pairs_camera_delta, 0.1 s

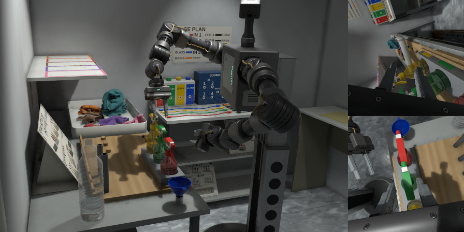R -59 -8 1496, 14 97 -20, -95 7 -32, 42. L 93 93 1501, -40 4 91, -40 89 -21, 36. Base. Camera 695, 2 -96 -29

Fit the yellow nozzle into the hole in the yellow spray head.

R: position x=-2 y=-3 z=+4 rotation rx=-0.1 ry=+0.0 rz=+0.0 | L: position x=-2 y=+2 z=+22 rotation rx=+5.4 ry=-2.4 rz=-7.1 | base forward=+0 left=+0 turn_left=+0.0
